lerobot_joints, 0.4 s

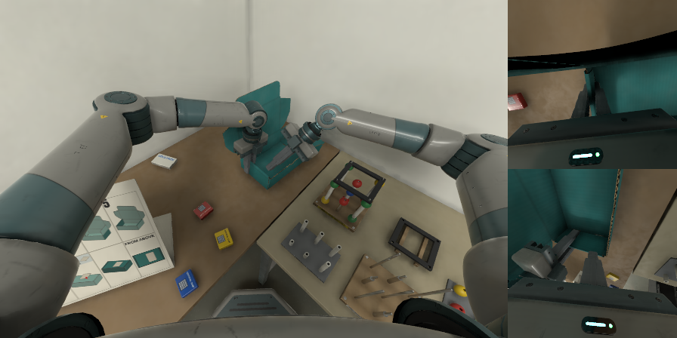R joints 73 44 -82 104 -77 59 -74, 573 -81 109, -7 63 -78, -82 -48 -31, 0. L joints 86 9 -104 79 -92 80 -69, 630 0 31, -3 8 -100, 64 -76 -8, 12. Torso joints 755. Base. Head -2 50. Camera 133 -4 626, 64 -2 -77, -4 -100 0
{"right_j1.pos": 72.8, "right_j2.pos": 44.1, "right_j3.pos": -82.2, "right_j4.pos": 104.1, "right_j5.pos": -76.9, "right_j6.pos": 58.7, "right_j7.pos": -74.4, "right_grip.pos": 0, "left_j1.pos": 85.6, "left_j2.pos": 9.1, "left_j3.pos": -103.8, "left_j4.pos": 79.4, "left_j5.pos": -92.0, "left_j6.pos": 79.8, "left_j7.pos": -68.7, "left_grip.pos": 10, "t1.pos": 755.4, "forward.pos": 0.0, "left.pos": 0.0, "turn_left.pos": 0.0, "pan.pos": -2.0, "tilt.pos": 50.0}

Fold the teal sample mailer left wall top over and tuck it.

{"right_j1.pos": 72.6, "right_j2.pos": 42.9, "right_j3.pos": -82.5, "right_j4.pos": 103.8, "right_j5.pos": -77.8, "right_j6.pos": 58.2, "right_j7.pos": -73.5, "right_grip.pos": 0, "left_j1.pos": 85.4, "left_j2.pos": 8.2, "left_j3.pos": -104.1, "left_j4.pos": 77.7, "left_j5.pos": -91.1, "left_j6.pos": 81.0, "left_j7.pos": -69.7, "left_grip.pos": 6, "t1.pos": 755.2, "forward.pos": 0.0, "left.pos": 0.0, "turn_left.pos": 0.0, "pan.pos": -2.0, "tilt.pos": 49.9}
